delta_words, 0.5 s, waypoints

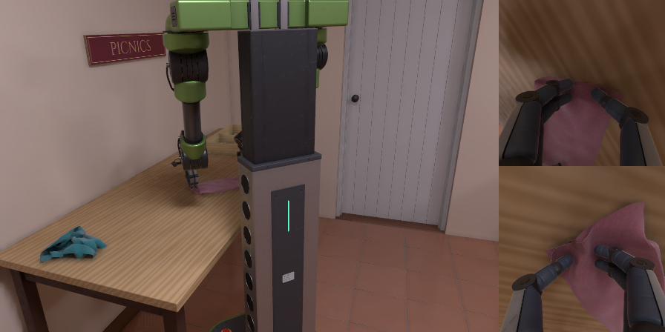R -35 710 1807, 0 100 -1, -7 -1 -100, 31, tips 0 -22 143, 12 26 145, -12 26 145. L -305 702 1697, 13 95 -29, -46 31 83, 26, tips 0 22 145, 12 -21 147, -12 -21 147. Base. Camera 726, -1 34 94, 100 3 0

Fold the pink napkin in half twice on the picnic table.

R down 2 tipaway 0 close 4t500502501i500496501m500495501 L right 1 down 1 tipaway 0 open 1t500501500i500499500m500500500 B500500500
